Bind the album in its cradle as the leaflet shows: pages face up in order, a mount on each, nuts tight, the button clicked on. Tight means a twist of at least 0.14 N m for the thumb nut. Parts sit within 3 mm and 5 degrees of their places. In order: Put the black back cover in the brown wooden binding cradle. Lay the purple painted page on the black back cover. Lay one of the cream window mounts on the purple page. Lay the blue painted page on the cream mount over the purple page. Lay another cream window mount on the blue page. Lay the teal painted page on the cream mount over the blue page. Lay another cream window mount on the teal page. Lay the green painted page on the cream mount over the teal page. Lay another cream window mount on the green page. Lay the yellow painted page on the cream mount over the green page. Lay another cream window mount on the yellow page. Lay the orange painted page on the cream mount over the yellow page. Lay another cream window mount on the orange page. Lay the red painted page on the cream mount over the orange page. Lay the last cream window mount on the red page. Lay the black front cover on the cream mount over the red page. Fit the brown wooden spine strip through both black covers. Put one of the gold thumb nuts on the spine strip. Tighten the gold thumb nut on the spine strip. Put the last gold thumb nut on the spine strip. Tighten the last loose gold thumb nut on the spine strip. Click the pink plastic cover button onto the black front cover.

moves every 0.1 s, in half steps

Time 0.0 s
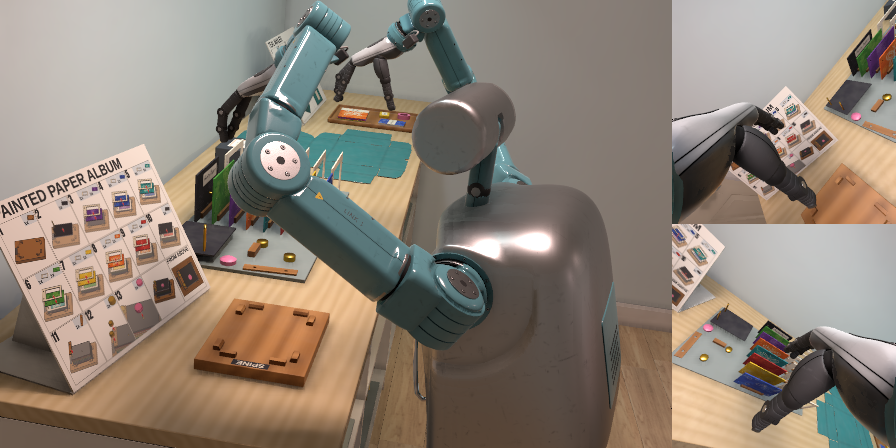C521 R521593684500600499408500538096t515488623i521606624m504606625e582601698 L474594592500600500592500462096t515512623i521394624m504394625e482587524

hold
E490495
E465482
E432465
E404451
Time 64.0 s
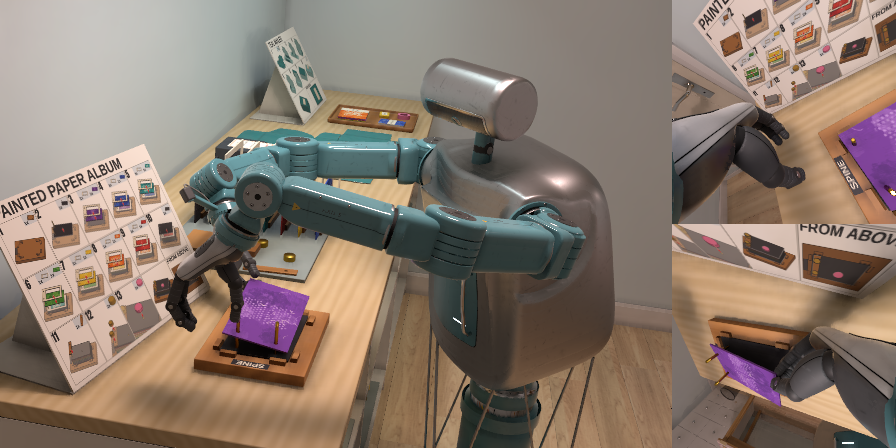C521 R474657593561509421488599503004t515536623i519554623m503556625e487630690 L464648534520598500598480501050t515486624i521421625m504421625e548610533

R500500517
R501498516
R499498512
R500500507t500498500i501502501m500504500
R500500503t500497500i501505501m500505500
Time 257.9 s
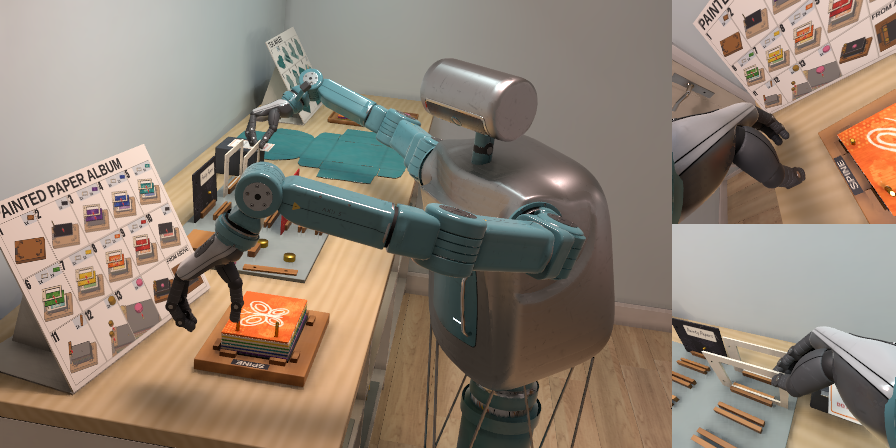C521 R460648781490576436401500517000t515540624i521552625m507553624e548630773 L464648534520598500598480502050t515486624i521421625m504421625e548609533

R501432496
R501414496
R499410494
R498412489
R501424478500500497500
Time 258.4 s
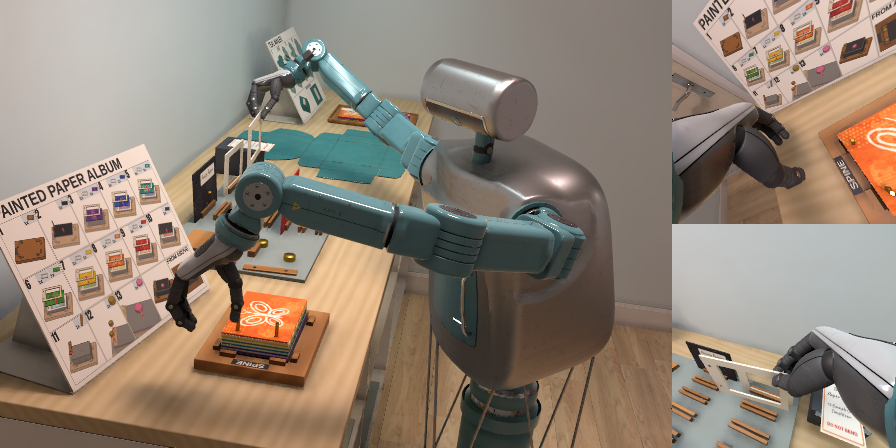C521 R460629780490576436401500517000t515540624i521551625m504553624e540625771 L464648534520598500598480502050t515486624i521421625m504421625e548609533

R503436465499500494500
R502450452499500492500
R503464441500500490500
R503478426498500489500
R505488417498502486500
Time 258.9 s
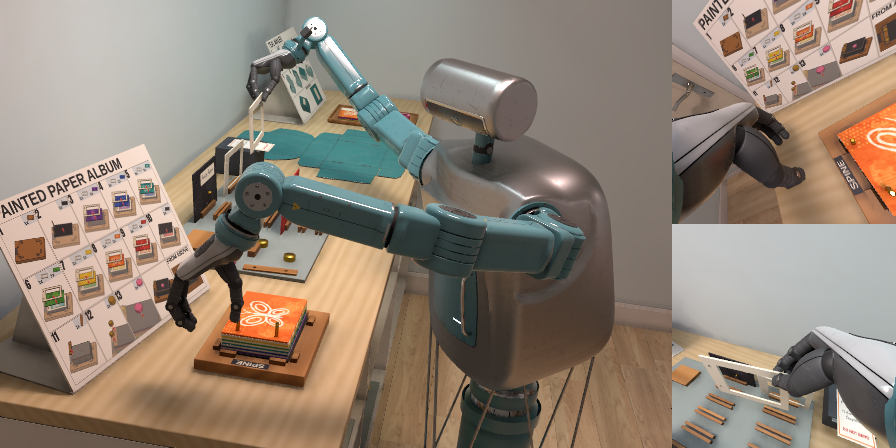C521 R461614768494577436402507517000t515541624i521551625m504553624e536623769 L464648534520598500598480502050t515486624i521421625m504421625e548609533

R505496410499502484500
R504500405499500484500
R504504405497500483500
R504502405497502483500
R504502405497502483500
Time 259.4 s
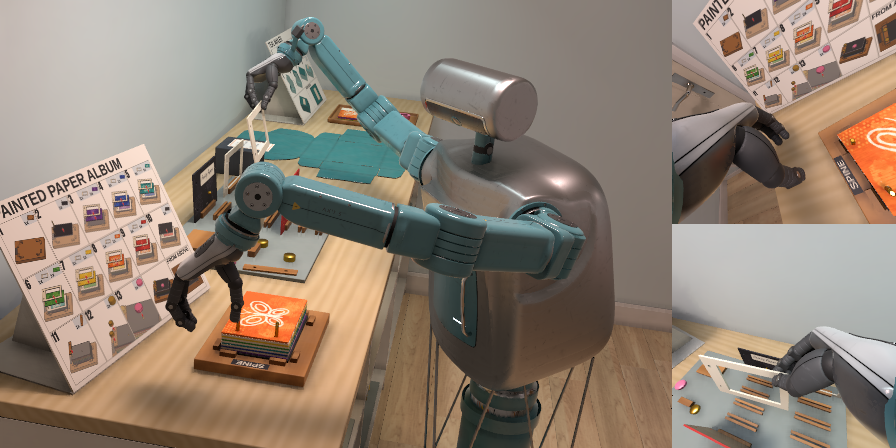C521 R463614741505576435405523519000t515541624i521551625m504553624e535623769 L464648534520598500598480502050t515486624i521421625m504421625e548609533

R505504403497500483500
R507506404496500482500e476486488
R505508406497502480500t507535480
R507510407498502479500e470482484 Le498498499
R509516408496502478500
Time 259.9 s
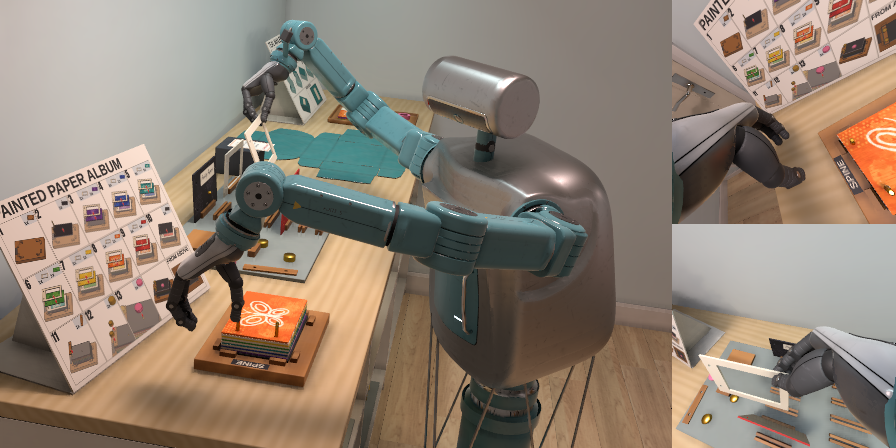C521 R465616715518573434410540520000t515541623i521552625m504553624e528620765 L464648534520598500598480502050t515486624i521421625m504421625e548609534

R508514410496502478500
R510516409497502476500
R510518409499502474500
R510520409497502473500
R510520409496502475500e458484466 Le500498500
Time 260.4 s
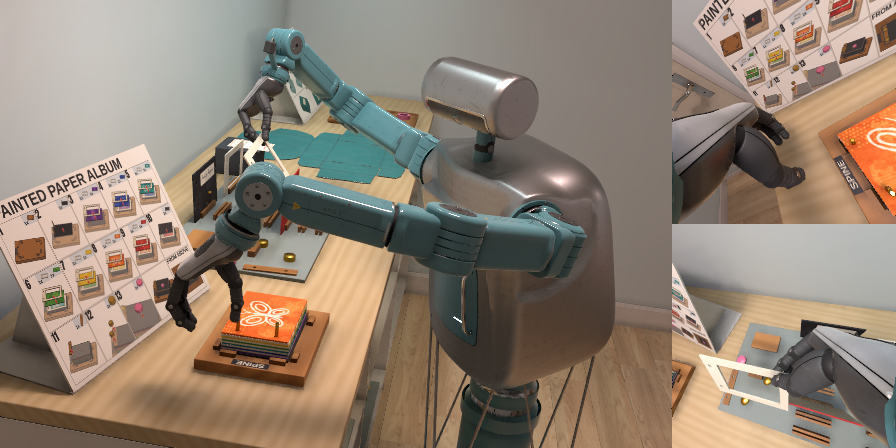C521 R468620690532565431422559520000t515541623i521552625m504553624e517616758 L464648534520598500598480502050t515486624i521421625m504421625e548609534

R511520408496502475500 Le498506499
R513520409497502473500
R511520408497502473500
R511520408497502476500
R511520408497502476500
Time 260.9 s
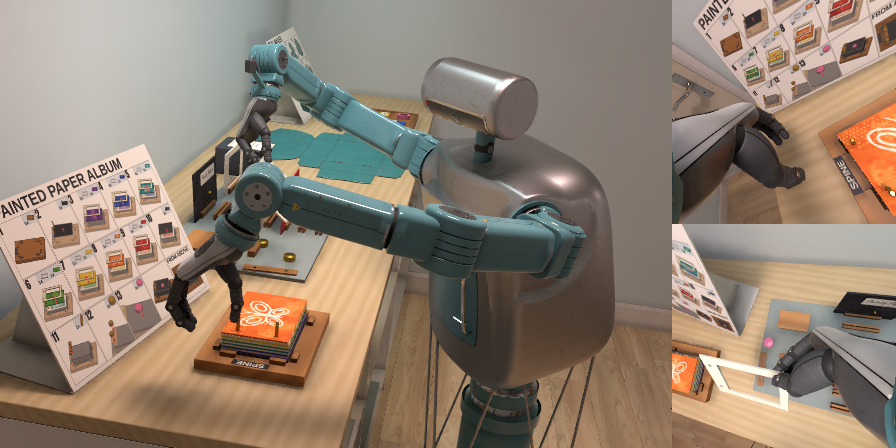C521 R472625665545554429439577520000t515541623i521552625m504553624e505613745 L464648534520598500598480502050t515486624i521421625m504421625e548609533

R509522408497502476500e462492446
R507524407497502476500
R504522407496504478500
R503522409496504478500
R502524411496502478500
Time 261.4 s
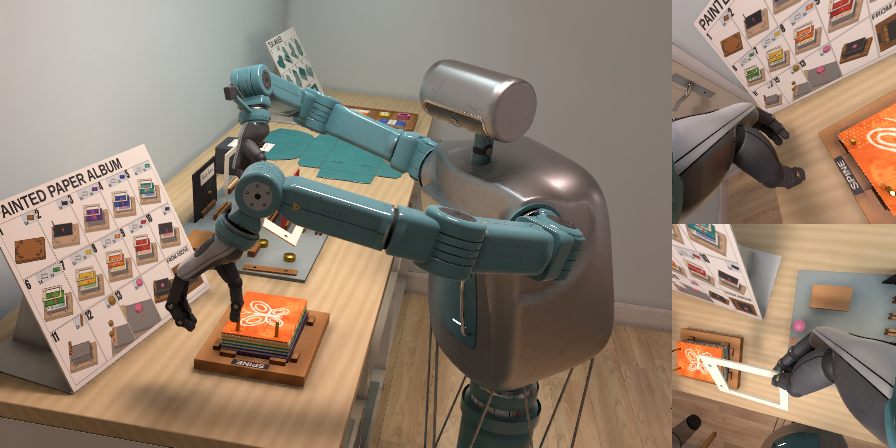C521 R474631640554542427458589519000t515541623i521552625m504553624e495613728 L464647534520598500598480502050t515486624i521421625m504421625e548610533

R500526410498502479500
R499526408498502479500
R500526407498502479500
R500526407498504479500e486512416
R499528408497504480500
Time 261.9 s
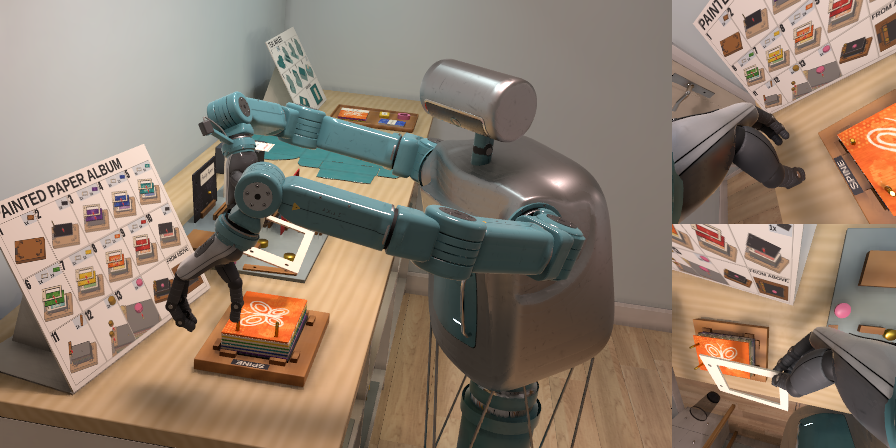C521 R475638615560529426477596518000t515541623i521552625m504553624e488616706 L464648534520598500598480502050t515486624i521421625m504421625e548610533

R499528408497502483500
R496530409497502483500
R496526416499502487500
R498522430499502492500
R497516449499502494500
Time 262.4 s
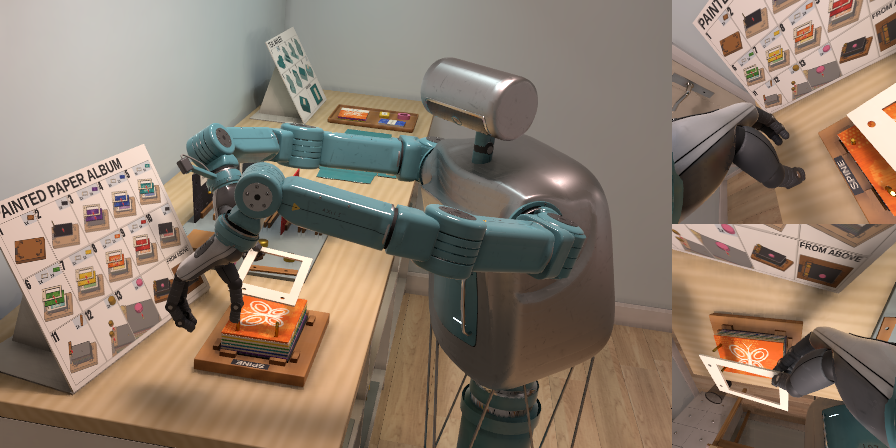C521 R474644592563519425491598517000t515541623i521552625m504553624e489621682 L464648534520598500598480502050t515486624i521421625m504421625e548609533

R495512465
R497506480498502499500
hold
hold
hold
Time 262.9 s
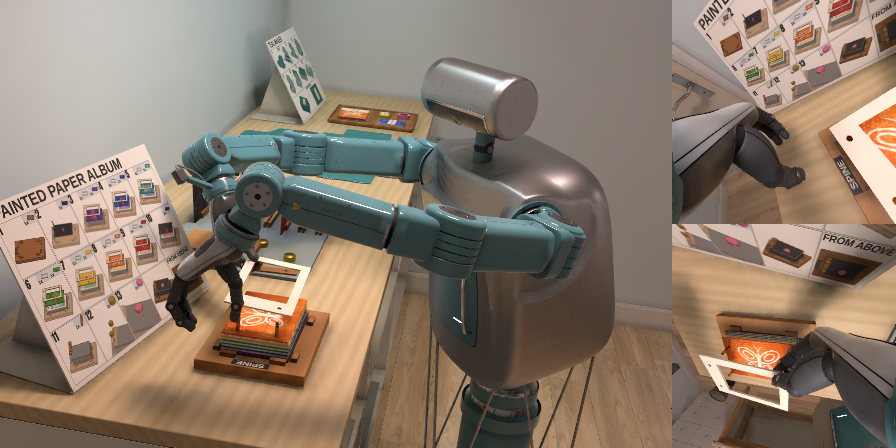C521 R474646587563517424493598516000t515541623i521552625m504553624e491622676 L464648534520598500598480501050t515486624i521421625m504421625e548609533

R500504500
R499508502501500498500
R499514502501500496500
R499516502501502496500
R500518503502502494500
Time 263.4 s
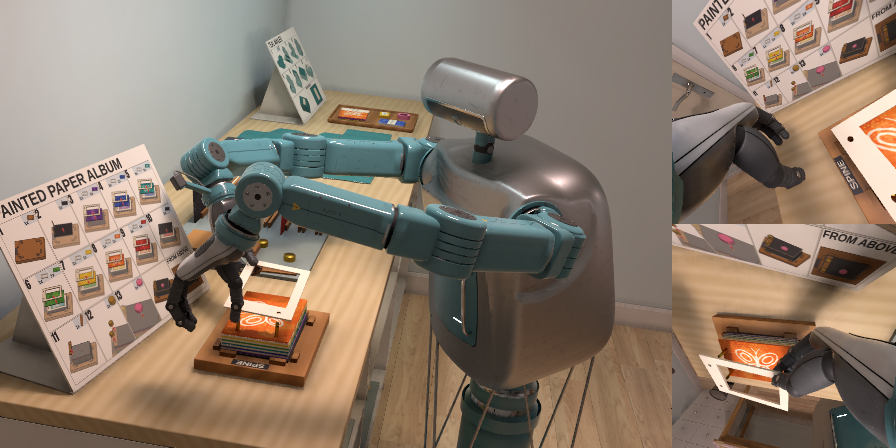C521 R474648588563516424495598517000t515541623i521552625m504553624e491624676 L464648534520598500598480502050t515486624i521421625m504421625e548609533

R500518503
R502512501501500496500
R500506500
hold
R500502500
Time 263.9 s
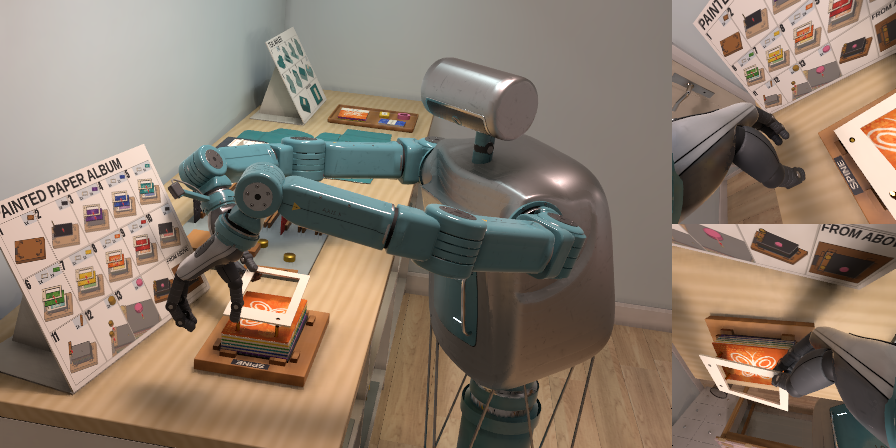C521 R474651588563515424498598518000t515541623i521552625m504553624e491626675 L464648534520598500598480502050t515486624i521421625m504421625e548609533

hold
hold
R499502502
hold
R500504500
R500508500
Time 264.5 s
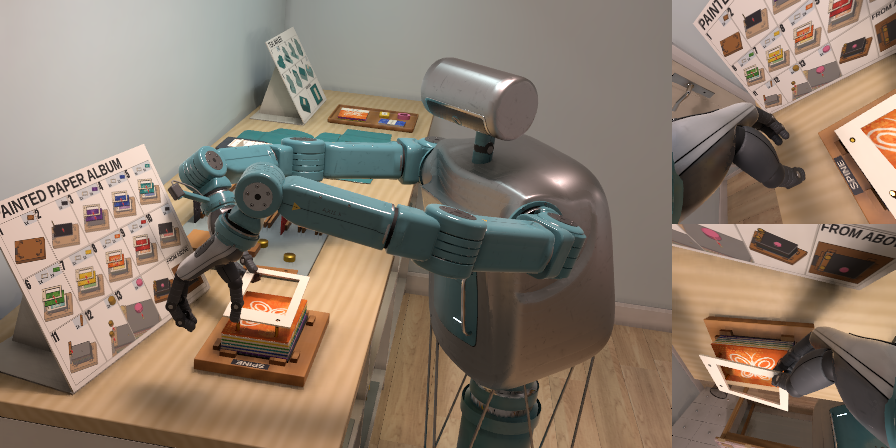C521 R474652588563515424498598518000t515541623i521552625m504553624e491626676 L464648534520598500598480502050t515486624i521421625m504421625e548609533

R500508500
R500508500
R500506500
R500506500
R498504499e500494500
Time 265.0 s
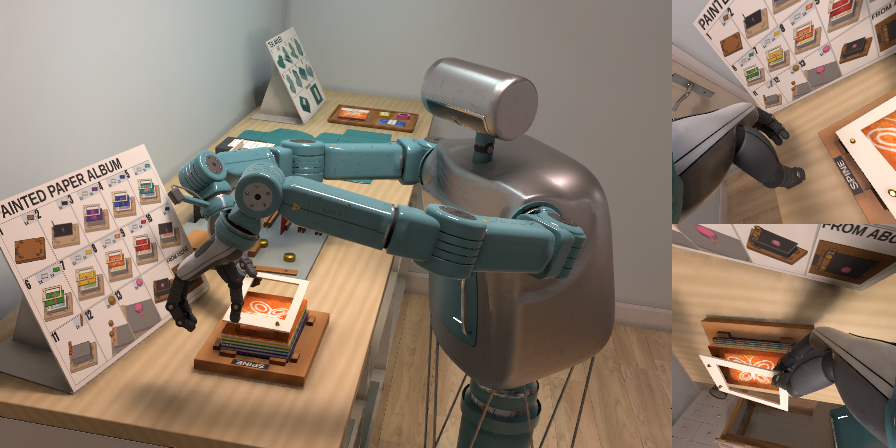C521 R474654588563515424498598518000t515541623i521552625m504553624e491627676 L464648534520598500598480502050t515486624i521421625m504421625e548609533

hold
R500500500
hold
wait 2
R500504500
hold
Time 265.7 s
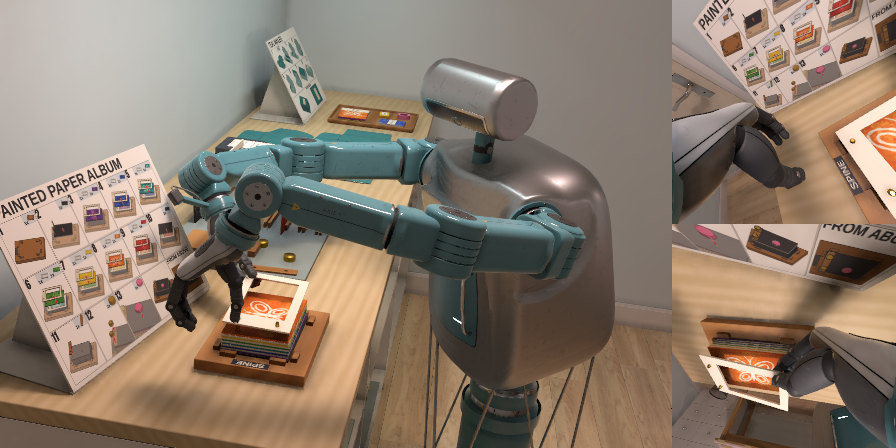C521 R474654588563515424498598518000t515541623i521552625m504553624e491626676 L464648534520598500598480502050t515486624i521421625m504421625e548610533

R500504500
hold
hold
hold
Rt503518492i499487494m500494497
Rt500501500i500499500m500499500
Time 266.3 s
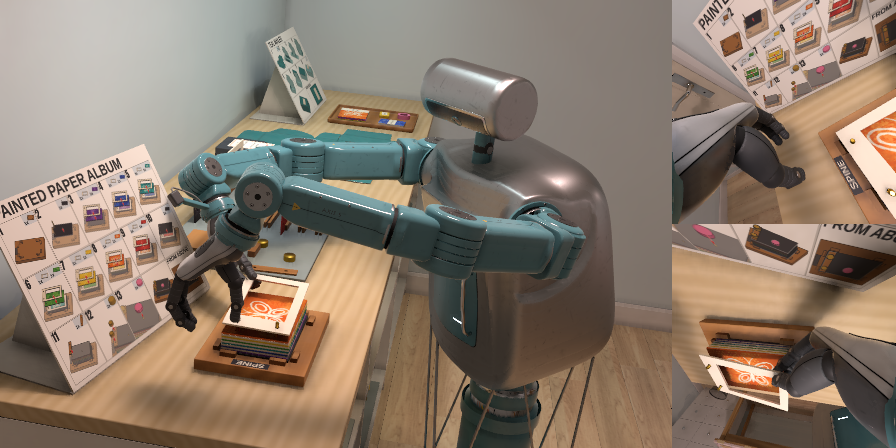C521 R474655588563515424498598518000t515541623i521552625m504553624e491627676 L464648534520598500598480502050t515486624i521421625m504421625e548610533

Rt500499500i500501500m500501500
Rt500499500i499502500m500502500
Rt500499499i499502499m500502499
Rt500498500i499503500m500503500
Rt500496500i500507500m500505500
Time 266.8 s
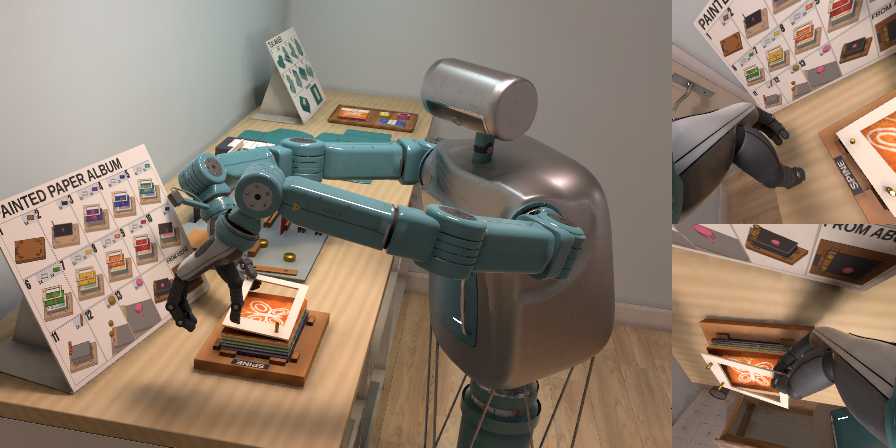C521 R474655588563515424498598518003t515537624i521555625m504556624e491627676 L464648534520598500598480502050t515486624i521421625m504421625e548610533

Ri500506500
Ri500504500
hold
Rm500502501
hold
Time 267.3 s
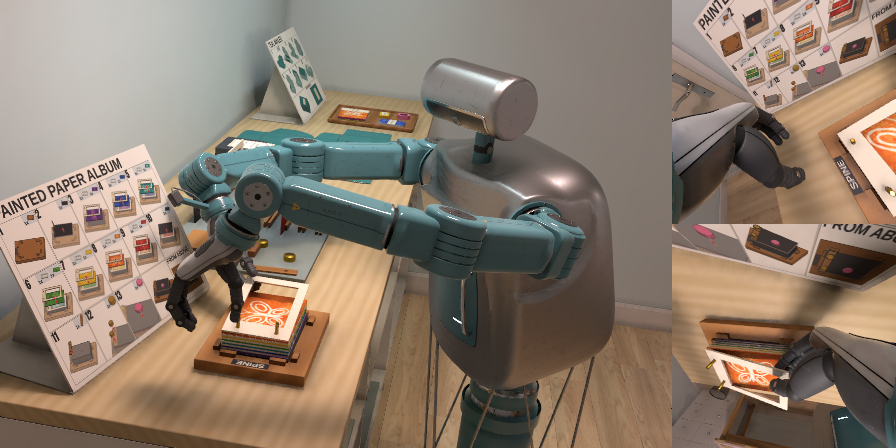C521 R474655588563515424498598518011t515534624i521561625m504559625e491627676 L464648534520598500598480502050t515486624i521421625m504421625e548610533

hold
Rm500502501
R500500503
R501500508
R502500514t500499500m500502501
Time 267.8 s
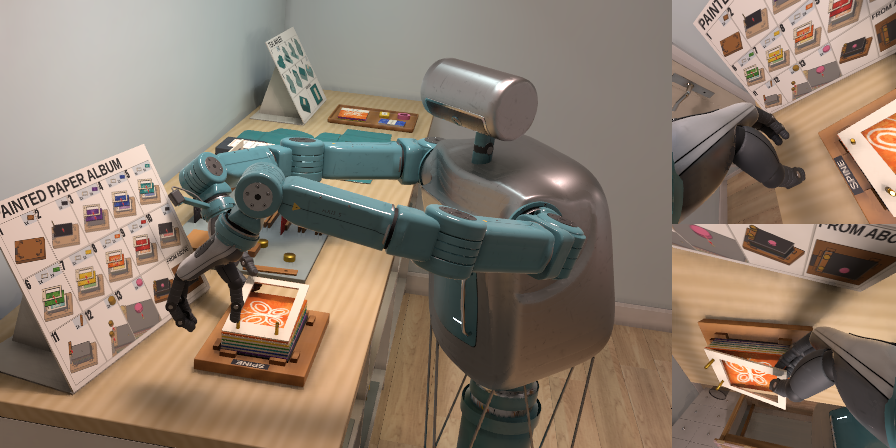C521 R474655589563515424498598518012t515534624i521561625m504561625e490627677 L464648534520598500598480502050t515486624i521421625m504421625e548610533

R504498518
R504498522m500500499
R505498523m500499499
R505498523
R503500520
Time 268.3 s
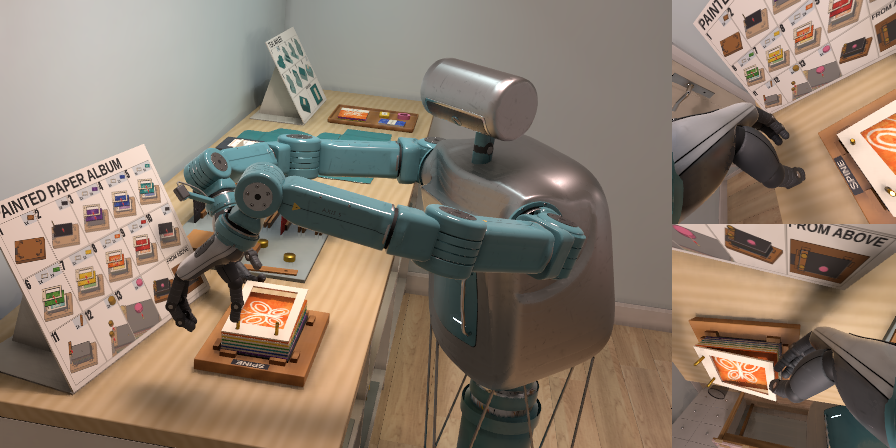C521 R475654595563515423498598518013t515533624i521561625m504561625e488627685 L464648534520598500598480501050t515486624i521421625m504421625e548610533

R501500516i500501500
R502500511m500501500
hold
R500500503
hold
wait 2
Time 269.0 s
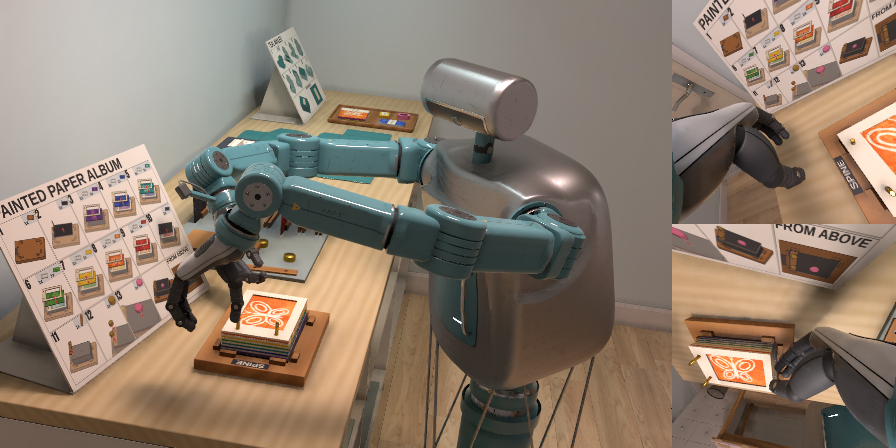C521 R475654597563515424498598518014t515533624i521562625m504562625e488628688 L464648534520598500598480502050t515486624i521421625m504421625e548610533

R502490518501500506500
R503478541502500514500t500499500
R501466567502498521500
R501458584503496527500
R503452593504496530500e511458596
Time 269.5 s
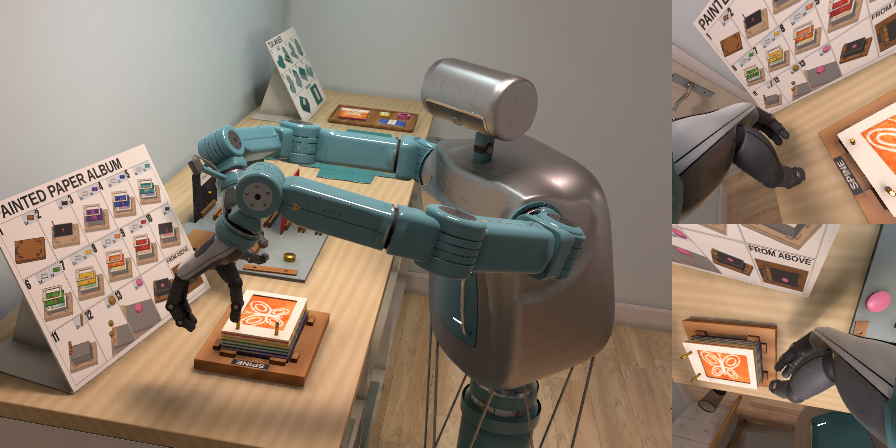C521 R475648610560525425484597519015t515532624i521562625m504562625e487623703 L464648534520598500598480501050t515486624i521421625m504421625e548610533

R505452594502496531500
R506456592504496530500
R507458591504496530500t500499500i500501500m500501500
R508460589502496531500
R508464589502496531500e538480578
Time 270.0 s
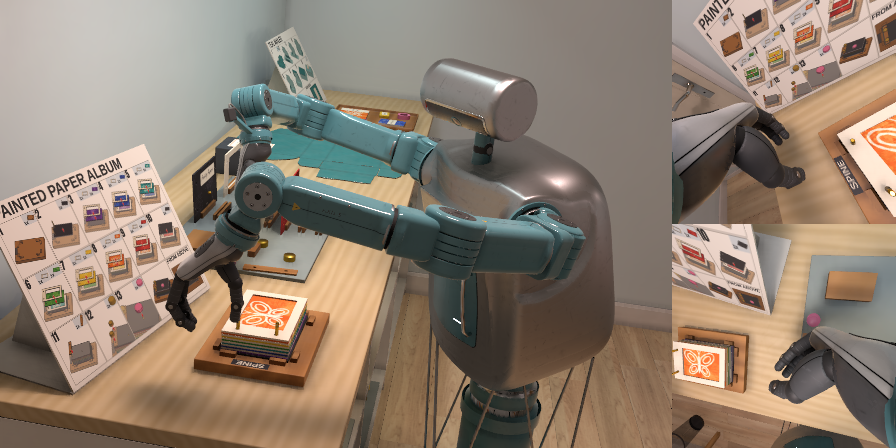C521 R477637635552544427456587521016t515531624i521562625m504562625e494615727 L464648534520598501598480501050t515486624i521421625m504421625e548610533

R507468591504496532500
R509470592504494532500
R509474592504494532500
R510478590504496532500
R512480590504496532500
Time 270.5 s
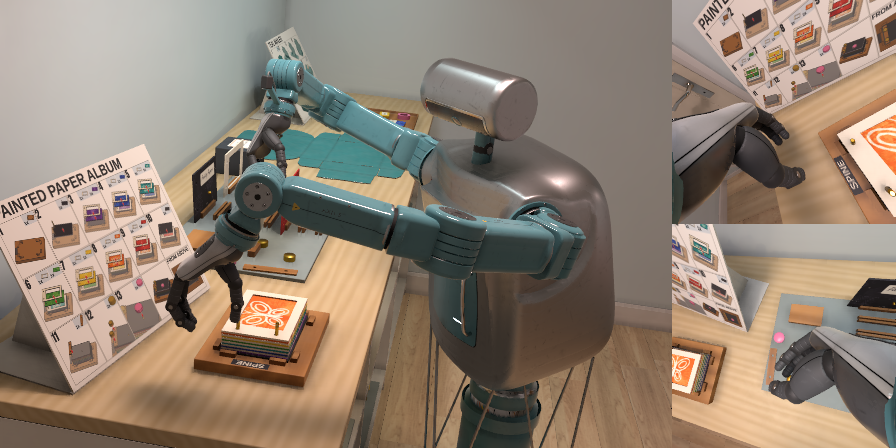C521 R478630660539560430431569521017t515531624i521563625m504563625e507614747 L464648534520598501598480501050t515486624i521421625m504421625e548610533

R514480591503496534500
R514484591503496534500
R516488592504496532500
R516492592504496532500
R513498592504496532500t500499500
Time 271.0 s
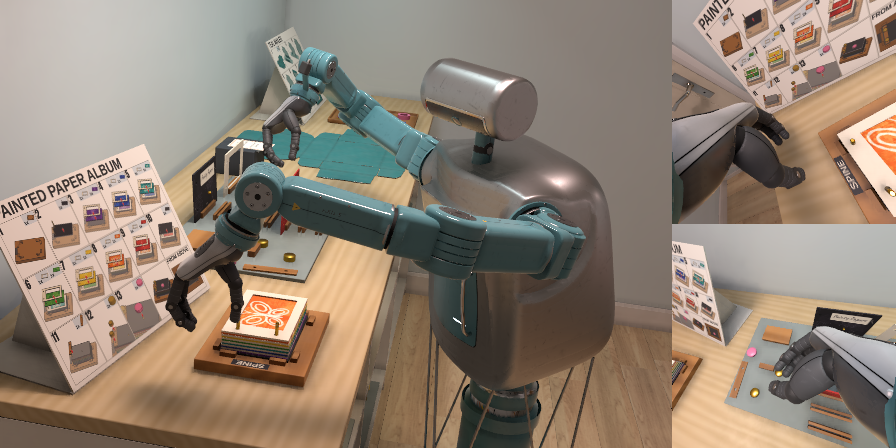C521 R482627685520571433412543520017t515531624i521563625m504563625e527621765 L464648534520598501598480501050t515486624i521421625m504421625e548610533

R515504594504496530500t501503500i500498500m500499500
R516512595504496530500t500501500i500499500
R518518596504498530500t501504499i500497499e610550529
R517524598503498527500t500499500i500501500
R518528596503496527500i500501500
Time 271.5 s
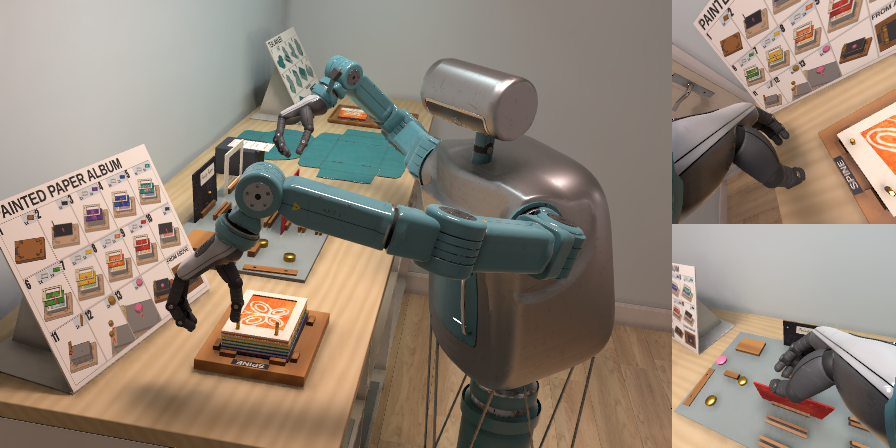C521 R485630710501576435403517518013t515534623i521560625m504562625e555633774 L464648534520598501598480501050t515486624i521421625m504421625e548610533

R516530592503496527500t500499501i500501501e597558495 Le500502500
R513536575502498521500t500502500i500498500m500499500
R509542553502500514500t500501500i500499500
R505540531t500503499i500498499m500499500
R502534514t500499500i500501500
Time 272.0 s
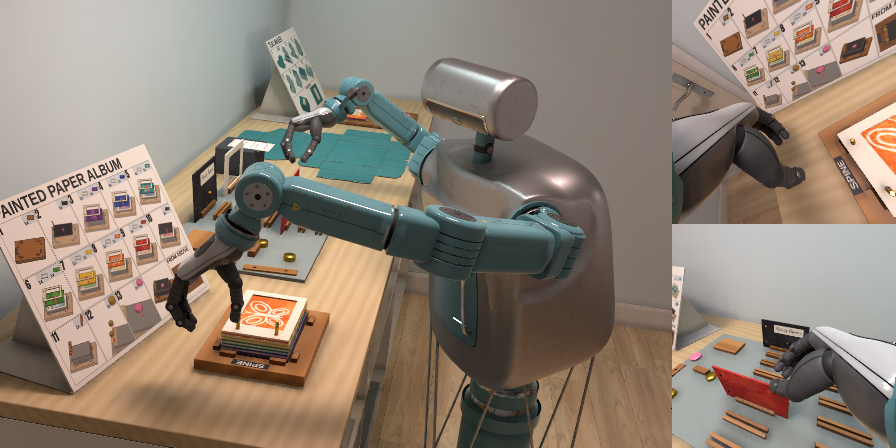C521 R488639727489576436401500517013t515533624i521560625m504561625e575645771 L464648534520598500598480502050t515486624i521421625m504421625e548610533

R499526504500500500500i500501500
R500518500
R500512500e502510497
R500512500
R500512500
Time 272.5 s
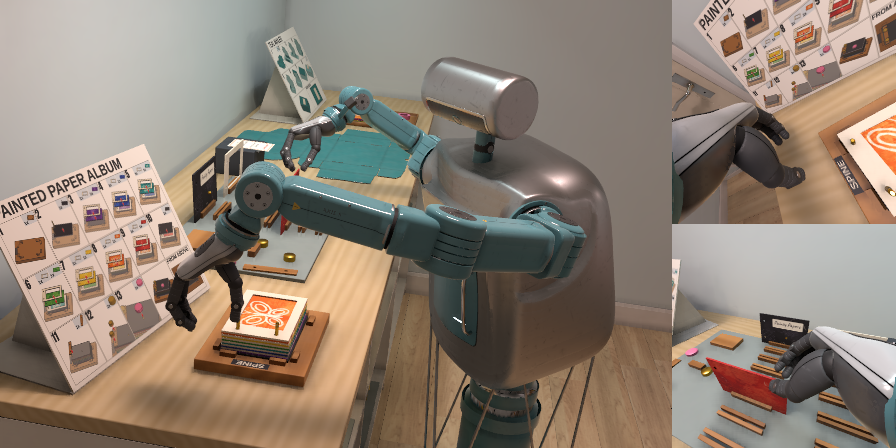C521 R488645728489576436401500517013t515533624i521561625m504561625e577647770 L464648534520598500598480502050t515486624i521421625m504421625e548609533

R500514500t500499500i500501500
R500512500t500503500i500498500m500499500
R503510500t500500501i500499500m500500501
R503512500t500504499i500498499m500499499
R501512498t500499500i500500501m500501500
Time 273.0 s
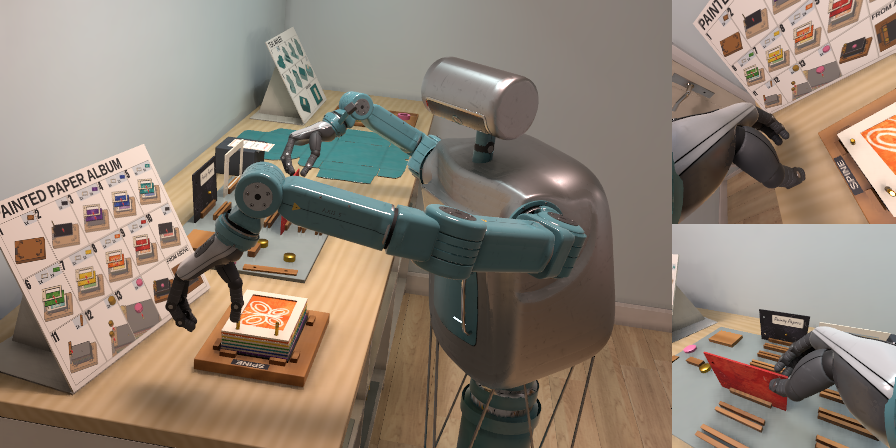C521 R488648728489576436401500517012t515534624i521560625m504560625e579648770 L464648534520598500598480501050t515486624i521421625m504421625e548610533

Ri500501501
R500502500m500501501
hold
hold
Rt500502501i500496500m500497500
Rt500504501i500494500m500494500
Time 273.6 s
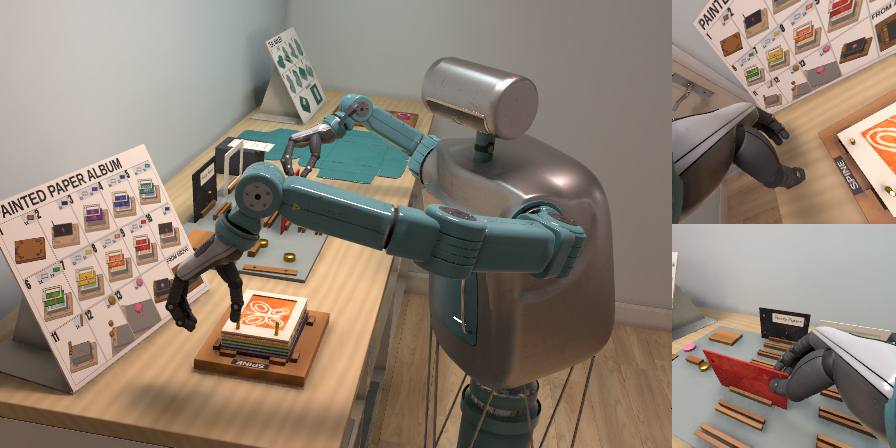C521 R488649728489576436401500517011t515534625i521559626m504560626e580648770 L464648534520598500598480502050t515486624i521421625m504421625e548610533

Rt500505500i500493499
Rt500506500i500493500m500494500
Rt500506500i500495500m500494500
Rt500505500
Rt501514494i499490495m500496497
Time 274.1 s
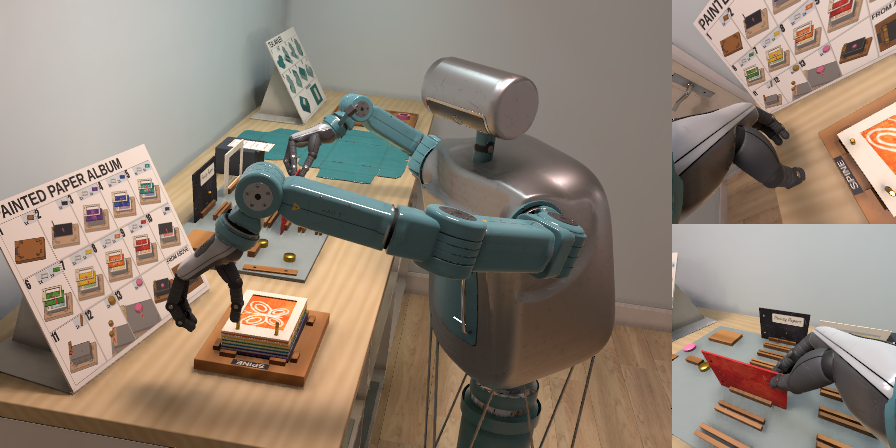C521 R488649728489576436401500517000t515538626i521553626m504553627e580648770 L464648534520598500598480502050t515486624i521421625m504421625e548610533

Rt503528486i498481490m501492494
R500500500t505538477i497474485m501488492
R500496500t505537479i497475486
R500480500i498474486m500487493
R500460497
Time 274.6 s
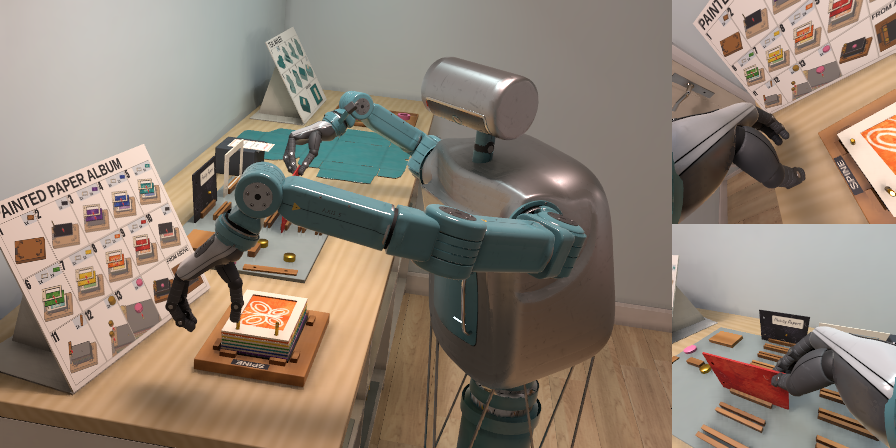C521 R488648728489576436401500517000t515541624i521552625m506553625e579647770 L464648534520598500598480502050t515486624i521421625m504421625e548610533

R499436492e462480512
R496422485
R493424468500498497500
R490434449
R487444432499500494500
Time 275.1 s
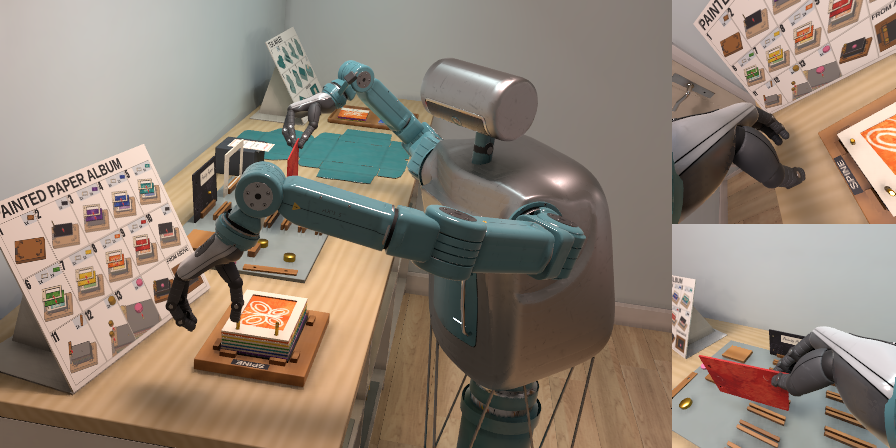C521 R486628720491576436401502516000t515541624i521552625m507553625e566639773 L464648534520598500598480502050t515486624i521421625m504421625e548610533

R484452422499502494500
R483460420499500492500
R486464424497500490500
R485472428496502488500
R485480431497502483500
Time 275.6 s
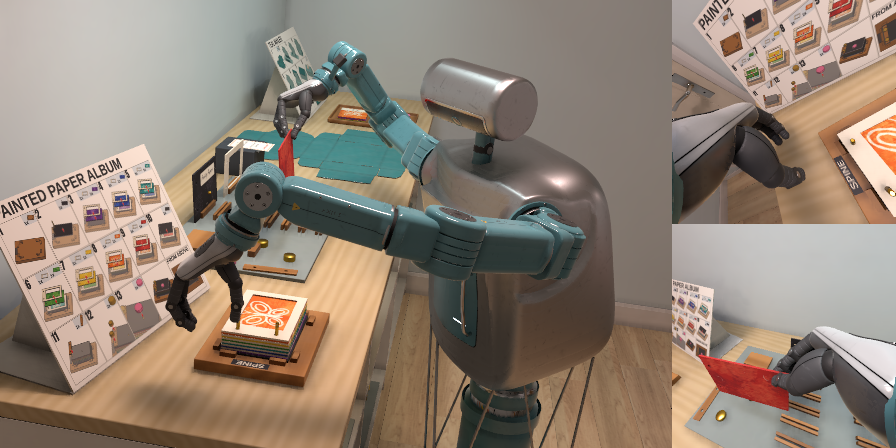C521 R483619701496576435402510517000t515541624i521552625m507553625e544627772 L464648534520598500598480502050t515486624i521421625m504421625e548610533

R486492434497502480500
R488500438496502478500t506536479
R489506443497502473500e439468469
R488512445498502469500
R487516446496502468500
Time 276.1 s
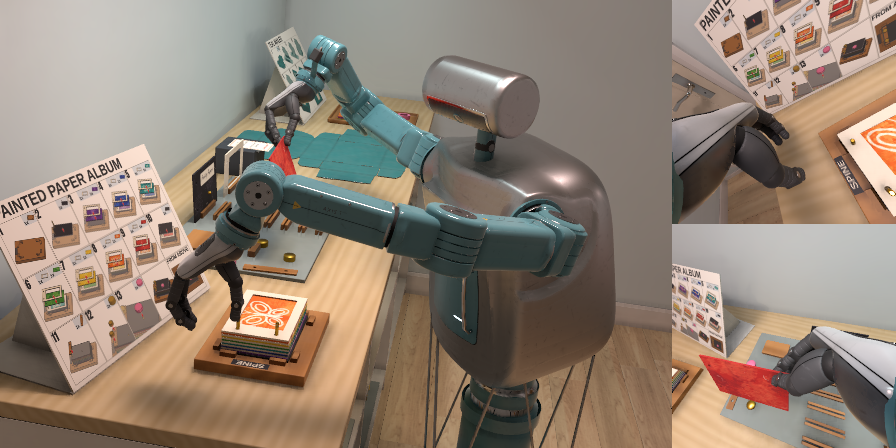C521 R480619683515573433409536519000t515541624i521552625m507553625e525618764 L464647534520598500598480502050t515486624i521421625m504421625e548609534

R485518448496502468500e451482465 Le501502498
R488516448495502469500
R491514447495504469500
R489516446496504468500
R488516445496502468500
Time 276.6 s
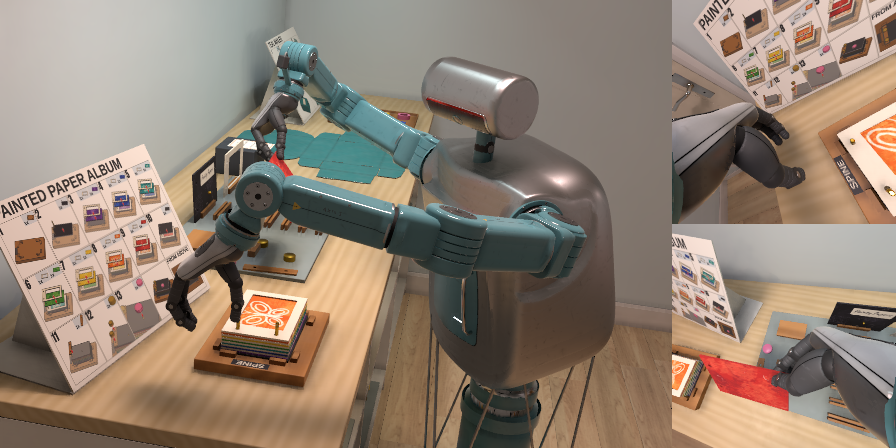C521 R477623668534563430424562519000t515541624i521552625m507553625e512614753 L464648534520598500598480502050t515486624i521421625m504421625e548609533

R489516446495502469500
R489518446495504469500
R489518443496502470500
R490518439496502470500e463494449
R493520434495502472500
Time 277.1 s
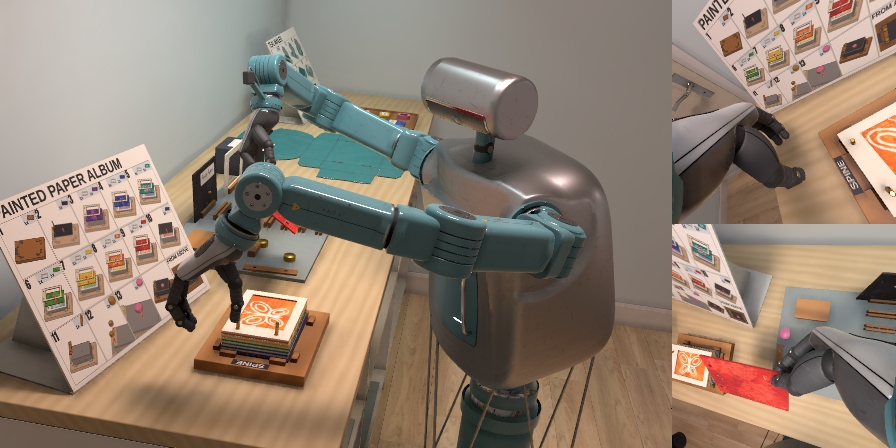C521 R475628653549548427445582518000t515541624i521552626m507553625e502613741 L464648534520598500598480502050t515486624i521421625m504421625e548609533

R494520432497504473500
R495522428497504473500
R495522421496502475500
R496524416496502478500
R498524413498502479500t507536480m498486493e473506427
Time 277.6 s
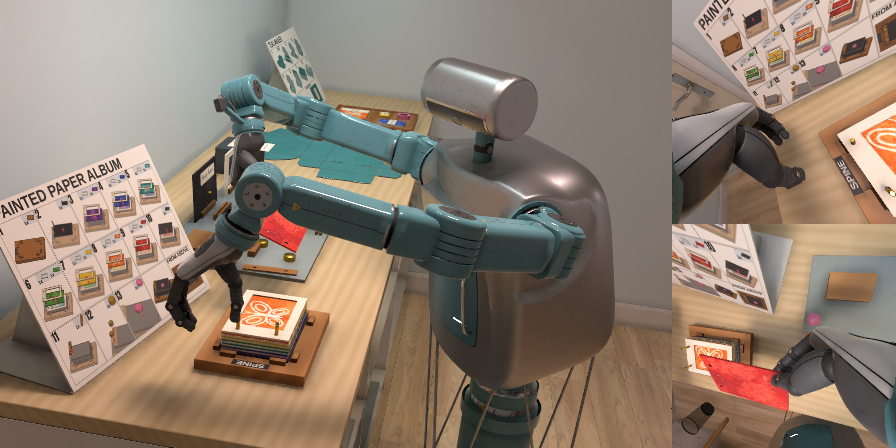C521 R474633631557534425466593517000t515541624i521552626m507553625e493616724 L464648534520598500598480502050t515486624i521421625m504421625e548609533

R498526410498502479500
R498526410495502479500
R499528408495502479500t506536479m497485491
R499524408497504480500
R499526408498504482500
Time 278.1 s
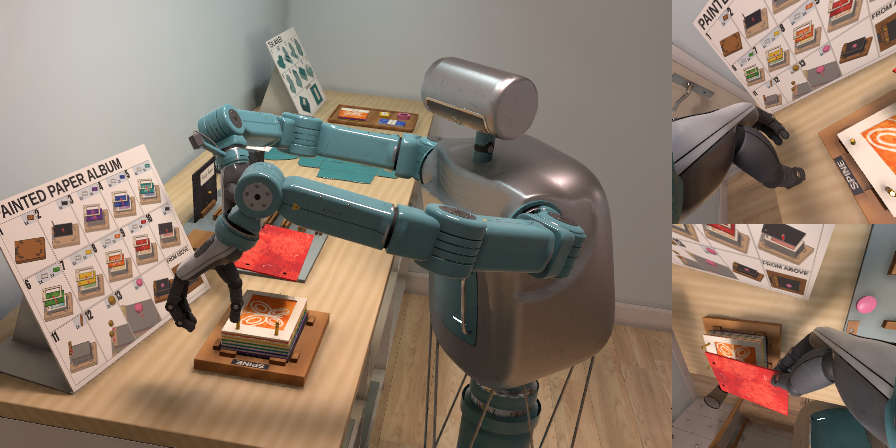C521 R474640607561521424485598515000t516541624i521552626m503551624e488620702 L464648534520598500598480502050t515486624i521421625m504421625e548609533

R498528410497502483500t507536479i498474485m501491495
R496526419498502489500m502494497e507510414
R497524432499502492500
R497516449499502494500t505536479m502492496
R498512464
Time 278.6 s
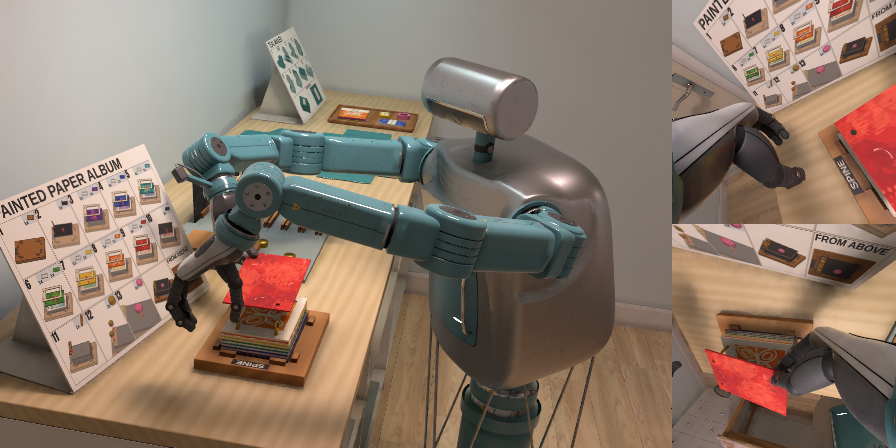C521 R474645589562514423495599514000t517541624i521553626m503552625e490623679 L464648534520598500598480502050t515486624i521421625m504421625e548609533

R498506482498502499500t505535480i497473485m501490495
hold
hold
R499500502500500500500
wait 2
R500502500
